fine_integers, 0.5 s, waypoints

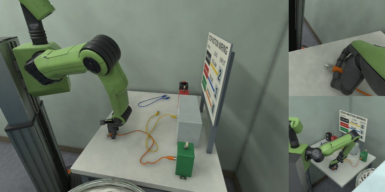R 291 -233 856, -15 -1 -99, -4 100 0, 1, tips 17 34 106, 20 57 108, 7 43 66, -10 41 58. Base. Camera 237 -893 1406, 30 84 -45, 94 -35 -2
29086,-23323,85629,617,-29943,87,138,1747,3391,10595,1996,5708,10836,664,4349,6598,-987,4104,5799,0,0,0

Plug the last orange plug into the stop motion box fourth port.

29191,-23237,86998,619,-29953,88,34,1792,3969,10269,1996,4907,10335,666,4449,6302,-988,4264,5578,-3,-1,-1
